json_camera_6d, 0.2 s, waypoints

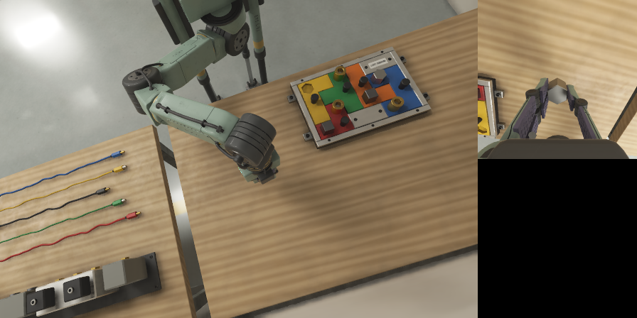R 60 39 673, 17 29 94, -88 48 0, 32. Base. Camera 769, -16 -29 -94
{"arm": {"position": [0.060, 0.039, 0.673], "rotation": [0.452, 0.827, -0.335, -0.877, 0.481, 0.005], "gripper": 0.032}, "base": [0.000, 0.000, 0.000]}

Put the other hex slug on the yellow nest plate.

{"arm": {"position": [0.080, -0.004, 0.679], "rotation": [0.428, 0.839, -0.335, -0.889, 0.459, 0.013], "gripper": 0.000}, "base": [0.000, 0.000, 0.000]}
